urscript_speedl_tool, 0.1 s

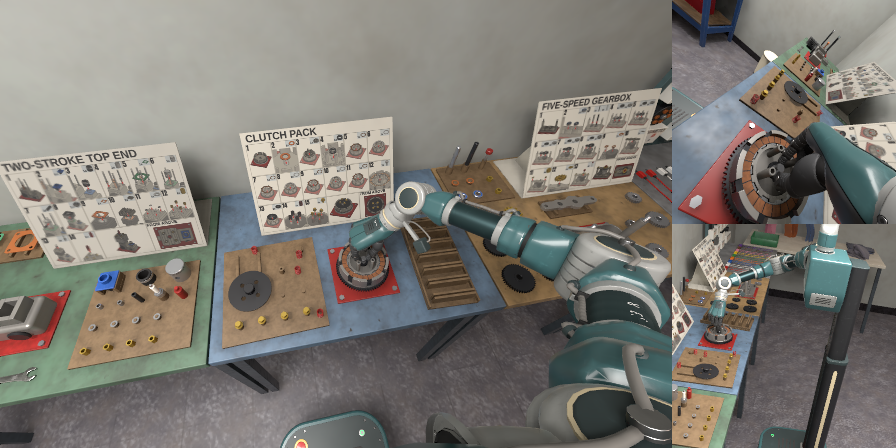R 71 652 379, 0 100 1, -98 0 -18, 2, tips 15 34 125, 16 59 126, 6 45 65, -10 41 58, -22 41 53. Base. Head -11 53. Camera 1525, 0 80 60, 100 0 0

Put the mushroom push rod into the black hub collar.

speedl(in_tool([-0.002, 0.001, 0.014, 0.00, 0.00, 0.00]), a=5)
rq_move(255)
set_thumb([0.000, 0.000, 0.000])
set_index([0.000, 0.000, 0.000])
set_middle([0.000, 0.000, 0.000])
set_ring([0.000, 0.000, 0.000])
set_little([0.000, 0.000, 0.000])
set_base([0.000, 0.000, 0.00])
set_head([0.00, 0.00])
